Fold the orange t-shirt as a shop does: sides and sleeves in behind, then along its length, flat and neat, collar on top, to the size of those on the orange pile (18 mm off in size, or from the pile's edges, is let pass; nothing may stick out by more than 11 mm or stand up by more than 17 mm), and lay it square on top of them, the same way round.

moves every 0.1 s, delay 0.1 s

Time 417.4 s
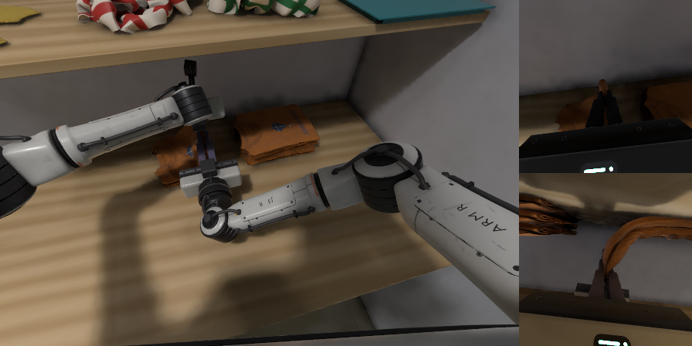C552 R463599357472499596404500472006e549564294 L455604383478564573596500528007e412557286 E497552

hold
hold
hold
R502501501 L502500501
R505501501499499499500 L506499502500500501500
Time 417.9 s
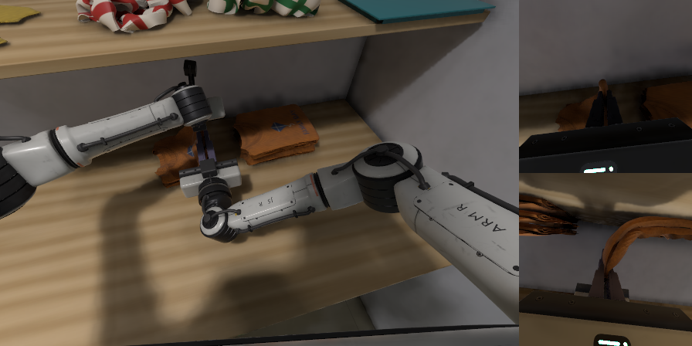C552 R463599357472499596404500472006e549564294 L455604383479564574596499528007e412557286 E497552

R509500502 L509499503
R511499503500500500500 L510499503
R511500504 L511500503
R513500504 L512500504
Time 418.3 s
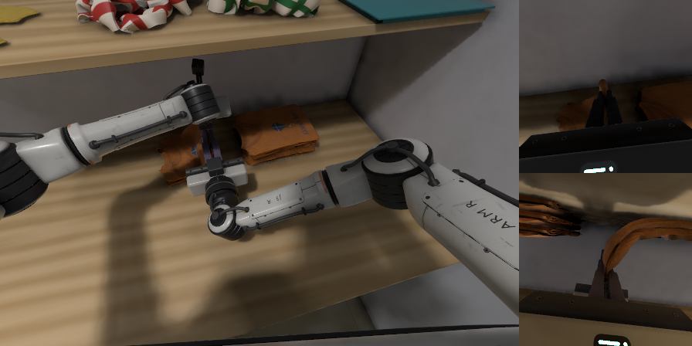C552 R467599358471500596404500471006e552563295 L459604384478564574596501528007e415557287 E497552

R515499505 L514500505
R515499505e513494503 L516499505
R516500505e512493503 L517499505
R517500505 L517500505
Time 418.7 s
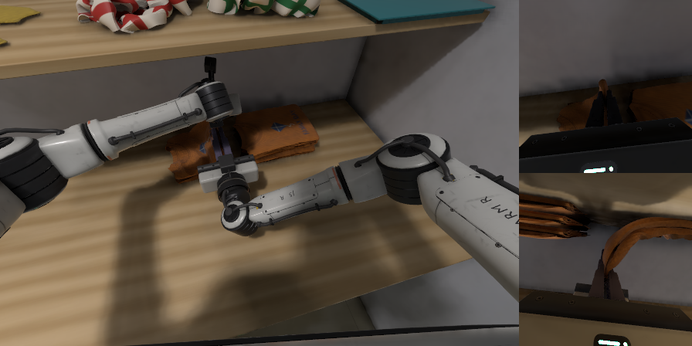C552 R473599360471500596404500471006e557562296 L466604386478564573596501528007e421557289 E497552

R517500505 L517500505
R518500505 L518499505
R518499506 L518499505
R518499506 L518500505
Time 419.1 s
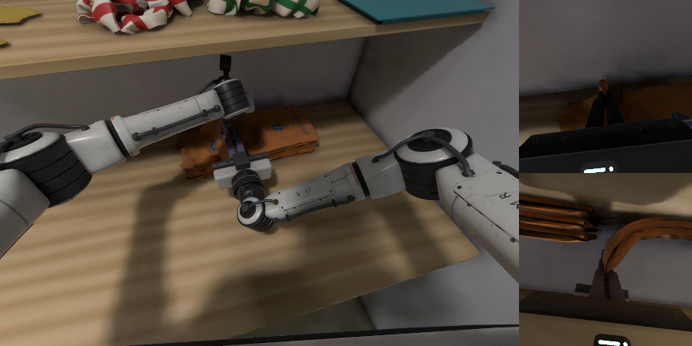C552 R481599362471500596404500471006e564560297 L474604388478564573596501528007e429556291 E497552

R518500505 L518500506
R517500505 L518499506
R516499505 L517499505
R516499505 L516499504
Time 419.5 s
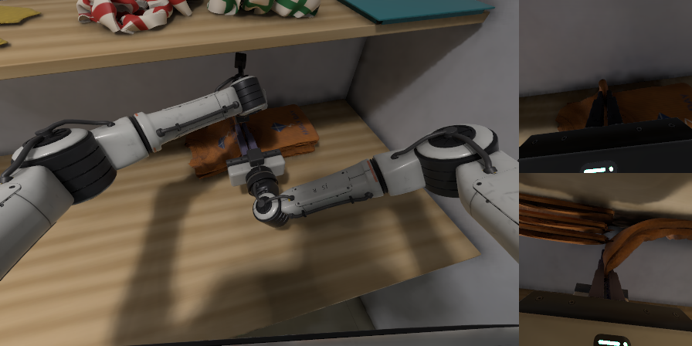C552 R489599365471500596404500471006e571558297 L481604391478564573596501528007e438556292 E497552

R515500504e511495500 L514499504
R513500504e510495500 L514499504
R512500504e508496500 L512500504
R511500503 L511500503
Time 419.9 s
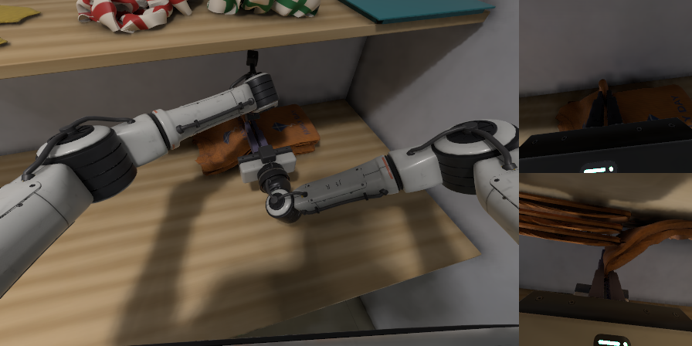C552 R495599367471500596404500471006e576556297 L488603393478564573596501528007e446555292 E497552

R509500503 L509500503
R507500502 L507500503
L505500501
hold
